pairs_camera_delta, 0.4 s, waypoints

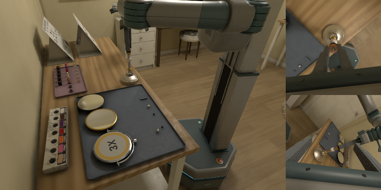R -11 -484 1203, 20 81 -55, -57 -36 -74, 128. L -85 -281 1061, -1 81 58, 21 -57 80, 25. Base. Camera 614, 0 -81 -58

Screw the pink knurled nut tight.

R: position x=+0 y=+0 z=+0 | L: position x=+1 y=+1 z=+1 rotation rx=-0.1 ry=+6.0 rz=+4.5 grip=-25
